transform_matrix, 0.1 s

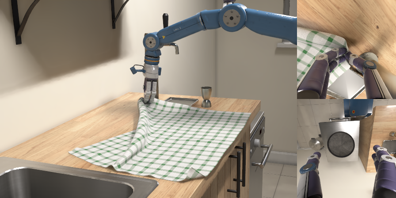R 533 -234 1226, 0 0 -100, 0 100 0, 126, tips 0 -75 146, 12 74 147, -12 74 147. L 754 240 952, 17 0 -99, 62 -78 11, 0, tips 0 4 145, 12 -8 146, -12 -8 147. Camera 76 1709 1340, 40 -88 -23, -91 -41 -4
right matrix: -1.000 -0.003 -0.002 0.533 -0.003 1.000 0.000 -0.234 0.002 0.000 -1.000 1.226; gripper: 0.126; thumb: 0.000 -0.075 0.146; index: 0.012 0.074 0.147; middle: -0.012 0.074 0.147
left matrix: 0.768 0.617 0.168 0.754 0.627 -0.779 -0.002 0.240 0.130 0.107 -0.986 0.952; gripper: 0.000; thumb: 0.000 0.004 0.145; index: 0.012 -0.008 0.146; middle: -0.012 -0.008 0.147

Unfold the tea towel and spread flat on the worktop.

right matrix: -1.000 -0.003 -0.003 0.533 -0.003 1.000 0.000 -0.234 0.003 0.000 -1.000 1.226
left matrix: 0.753 0.622 0.214 0.765 0.637 -0.771 -0.002 0.239 0.164 0.138 -0.977 0.941; thumb: 0.000 -0.018 0.132; index: 0.012 0.009 0.138; middle: -0.012 0.011 0.138
